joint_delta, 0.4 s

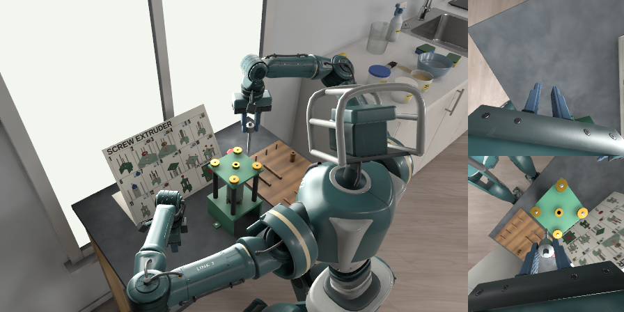R joints 124 11 -87 83 122 -103 -73, 389 7 362, 1 -1 -100, 51 86 0, 27. L joints 115 79 -123 124 -92 80 101, 352 340 84, 1 0 -100, 84 -54 1, 22. Torso joints 356. Base. Camera -268 654 1090, 55 -49 -68, -65 -76 2

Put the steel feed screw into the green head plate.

R496395530406487486373473 L500499500500500499501500 B500500500
